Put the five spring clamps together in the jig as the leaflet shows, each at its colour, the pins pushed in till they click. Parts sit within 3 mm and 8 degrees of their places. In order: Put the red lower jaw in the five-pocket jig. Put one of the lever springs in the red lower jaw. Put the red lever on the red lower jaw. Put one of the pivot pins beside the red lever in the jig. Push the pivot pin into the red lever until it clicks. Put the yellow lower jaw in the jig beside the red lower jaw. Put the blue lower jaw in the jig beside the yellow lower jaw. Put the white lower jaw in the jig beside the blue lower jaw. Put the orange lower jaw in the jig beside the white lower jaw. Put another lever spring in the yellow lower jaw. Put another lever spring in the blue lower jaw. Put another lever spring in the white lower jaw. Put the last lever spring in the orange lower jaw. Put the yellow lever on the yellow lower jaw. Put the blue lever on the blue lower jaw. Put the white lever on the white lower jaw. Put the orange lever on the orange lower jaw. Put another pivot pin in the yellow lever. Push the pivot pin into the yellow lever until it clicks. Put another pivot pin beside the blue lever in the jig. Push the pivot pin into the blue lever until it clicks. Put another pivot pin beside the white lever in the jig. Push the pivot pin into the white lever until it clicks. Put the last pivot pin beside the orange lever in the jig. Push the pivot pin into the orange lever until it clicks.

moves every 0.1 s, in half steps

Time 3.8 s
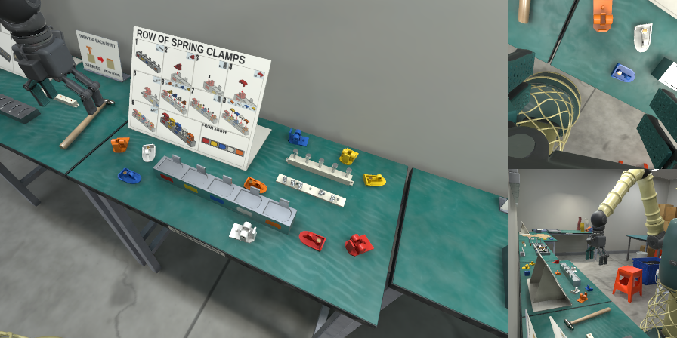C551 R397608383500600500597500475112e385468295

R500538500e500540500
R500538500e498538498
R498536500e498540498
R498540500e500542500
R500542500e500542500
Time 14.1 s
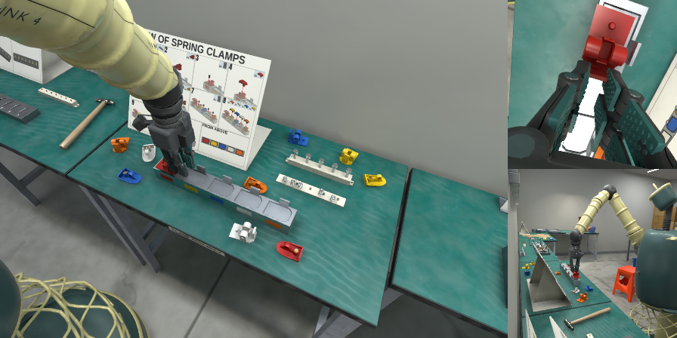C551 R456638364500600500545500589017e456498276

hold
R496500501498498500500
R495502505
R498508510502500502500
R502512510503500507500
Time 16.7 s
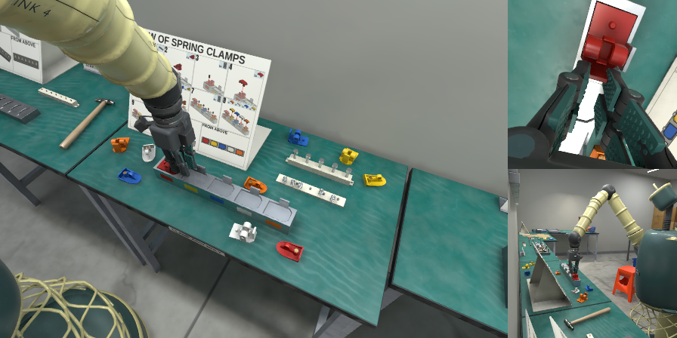C551 R456641367503600498544501590017e454499282

hold
hold
R500500500500500500514
R500500500500500500510
hold
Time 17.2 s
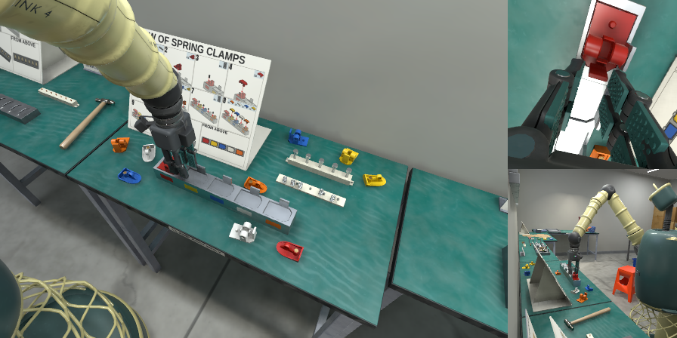C551 R456641366503600498544501590028e455499282

hold
hold
hold
R498494500
R498486500498500498500
R498478498
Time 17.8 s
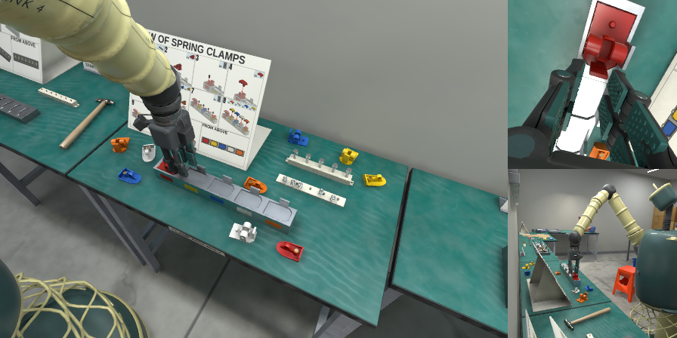C551 R456639366504600497544501590027e454498282

R502470500498500498497
R516460501499498496500
R534452503497494491500
R566454504493486483500
R597464501490478476500
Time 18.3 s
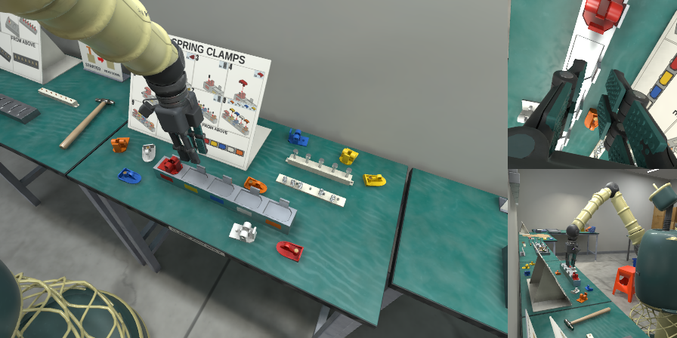C551 R467628367514599494537501593024e450495277

R613482502489476470500
R616496498491474468500
R614504498491474466500e485500534
R616512498493474465500e484502540
R614522496495474465500e480506550
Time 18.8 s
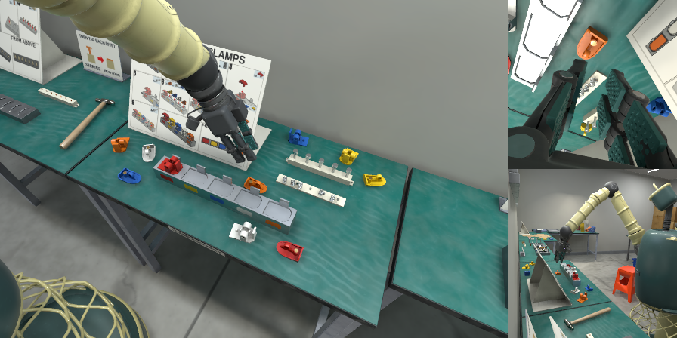C551 R499628366543590493514501599024e447495284

R612530497497474465500e481510558
R604542498499476467500
R589556498500478472500
R559554499501484480500
R529544498500492488500e496524552
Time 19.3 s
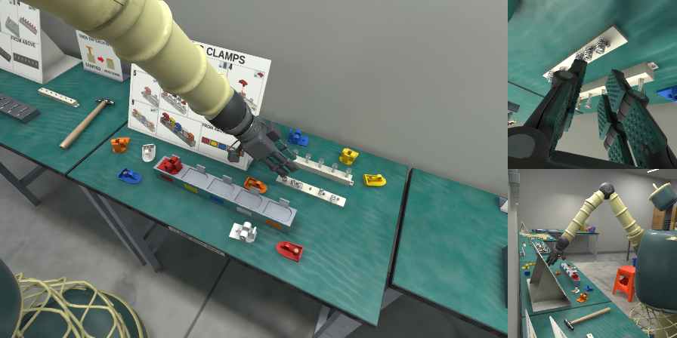C551 R522641366563577502496501600024e444500302

R512528498e502516529
R504516501
hold
hold
hold
hold
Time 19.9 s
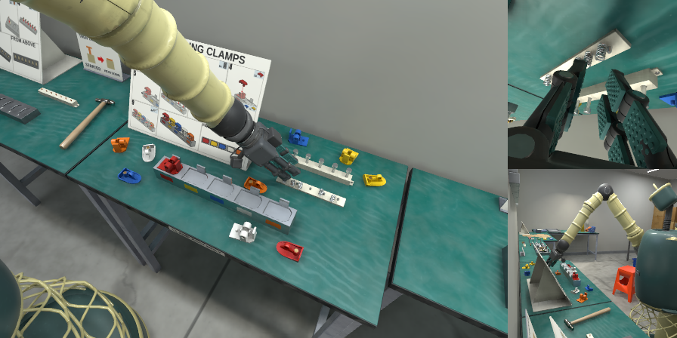C551 R523644366564576503495501600024e444503306

R500508500
R500518500
R500522502
R500520502
R500514500
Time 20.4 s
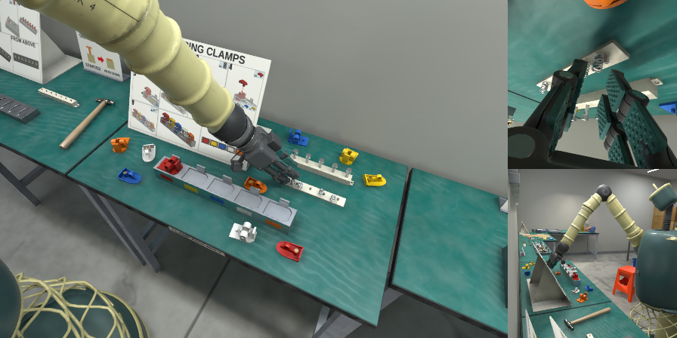C551 R523648366564576502495501600024e445505309

R500510500
hold
hold
R498498500502500500483
hold
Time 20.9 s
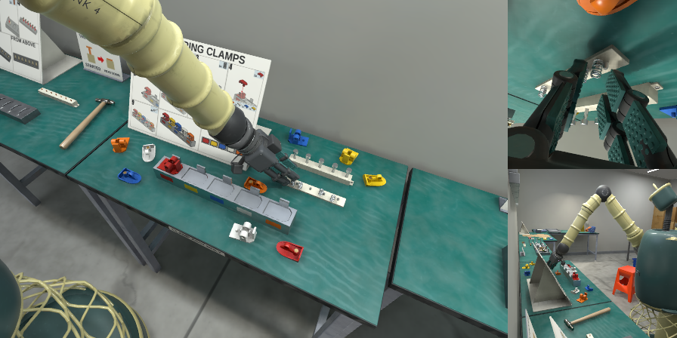C551 R523649366564577503495500600020e445506310

R500500498500500500500
hold
hold
R500500500500500500496
hold
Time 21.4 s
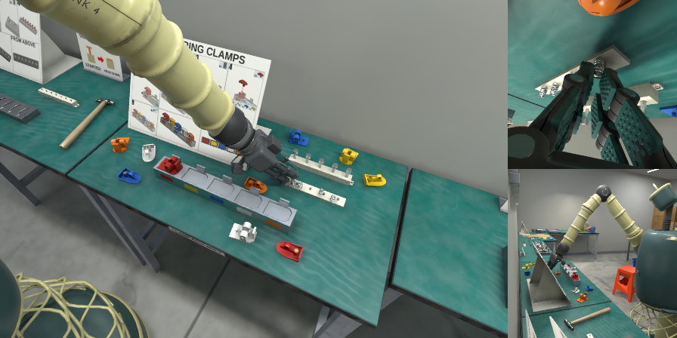C551 R523649366564577503495500600010e445506310

hold
R500484500
R498466500
R486446500500502500500e483470467
R470432499500506500500e472462461
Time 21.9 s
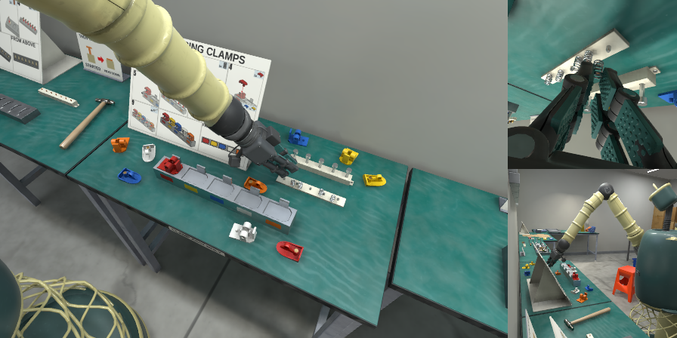C551 R521640365564577502496500600010e443502306

R439424501500510500500e451454466
R410424506500516500500e435452474
R393432510498520500500e428458485
R387446513498522500500e428468495
R382462514500522502500
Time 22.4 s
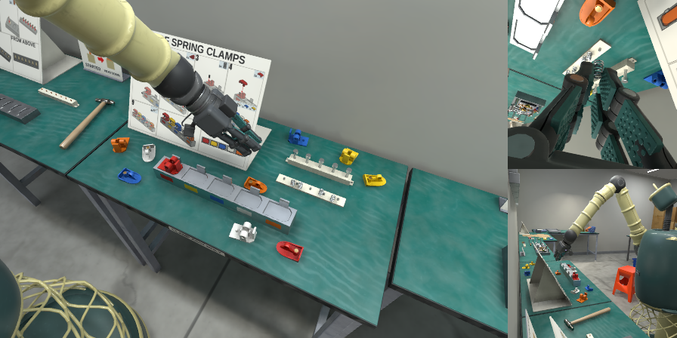C551 R495623368565576492512499599010e425490299

R378474513500522502500
R375486513498524500500
R375498513498524500500
R376512513500524502500e446502532
R379528509500522502500e489512529
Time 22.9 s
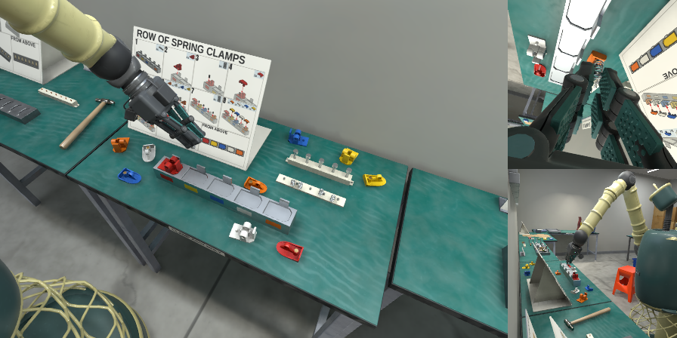C551 R461621371562576479533499594010e405487306

R389546511500522502500e516524539
R403560513500520502500e526534551
R433558512500512502500e521532548
R465548505500506502500e527528535
R486530500e538520518
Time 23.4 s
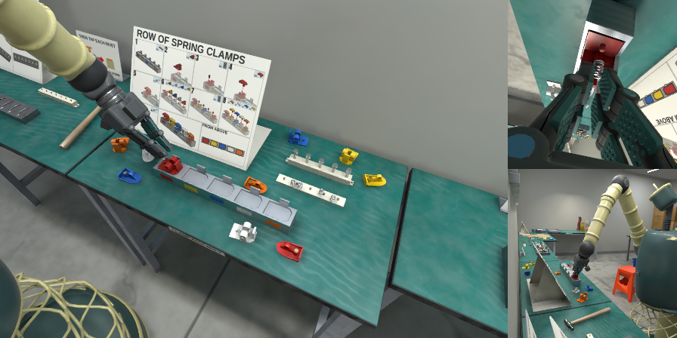C551 R442635373558576472544500590010e409494317

R498516500e533514507
Re520506501
hold
hold
R500502500
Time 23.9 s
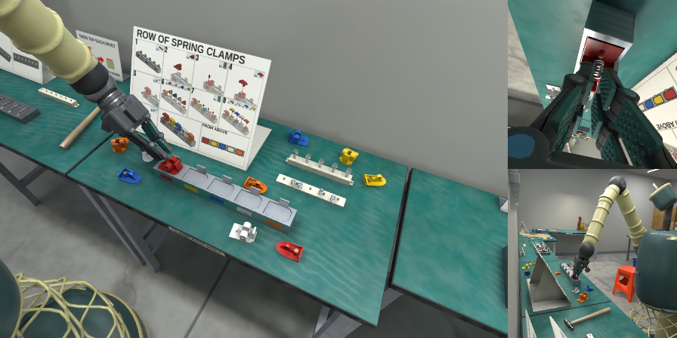C551 R442636373558577472544500590010e414495317

hold
hold
R500500500
R500504500
R502508502
R502510500
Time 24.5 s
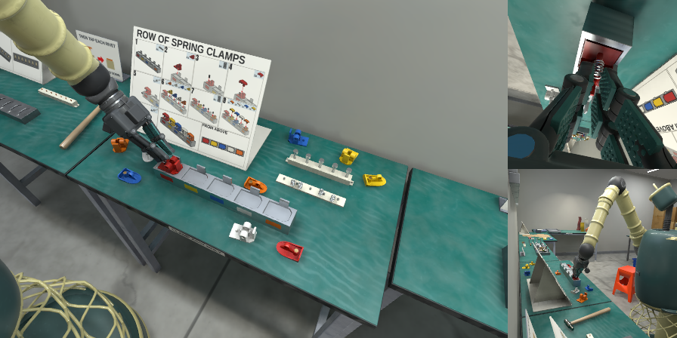C551 R443637373558577472544500590010e414496318

R500510500
R500510500
R500510500
hold
hold
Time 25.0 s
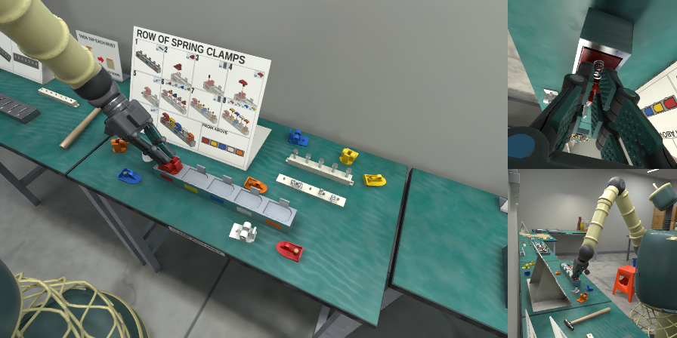C551 R443639373558576472544500590010e414497320

R500500500500502500514
R500500500500502500507
hold
hold
hold
hold
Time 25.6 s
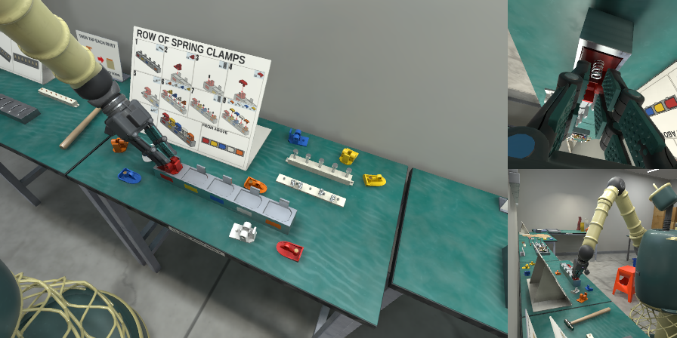C551 R443639373558577471545500589017e414497320

R498484500
R500468498500502500508
R511460492501512504500e526486464
R527460484505528509500
R547470473510548514500
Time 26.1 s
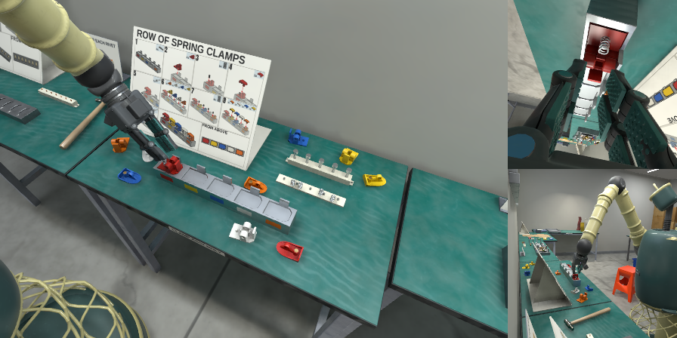C551 R446632371552579467554500584025e419494313

R558480463516562517500
R565488460518566517500e587504437
R565492458520566515500e584506432
R565496458520568511500e572504430
R561498457523568508500
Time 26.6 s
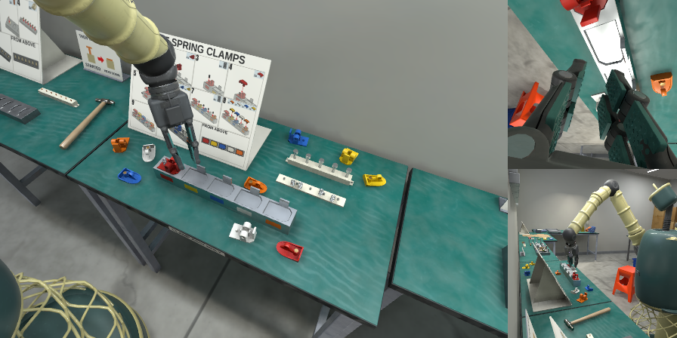C551 R463628360516591461593500536025e440495295

R561500457523566506500
R562502455524566502500
R560504453525566498500
R556504454525566496500
R554506454523566494500e506490434
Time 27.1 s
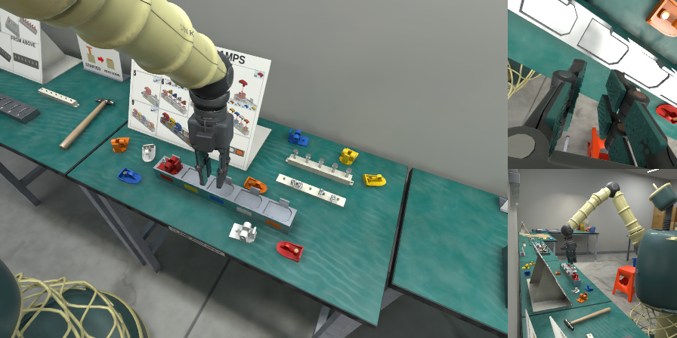C551 R480629348495598481596500473025e449493274

R556508454522568489500e494486446
R556510454521568485500
R554512454519566483500
R553514456515566480500
R557516456513566480500
